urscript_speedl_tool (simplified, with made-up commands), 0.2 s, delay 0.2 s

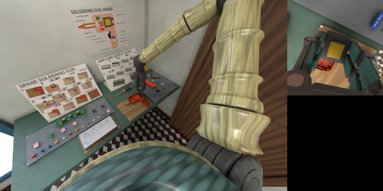R -26 544 603, 0 100 0, 76 0 -65, 46. Base. Head -27 47. Camera 1455, 0 73 68, 100 0 0

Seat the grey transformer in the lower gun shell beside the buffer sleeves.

speedl(in_tool([-0.033, -0.002, 0.068, 0.02, 0.00, 0.08]), a=5)
rq_move(170)
set_base([0.000, 0.000, 0.00])
set_head([0.00, 0.00])
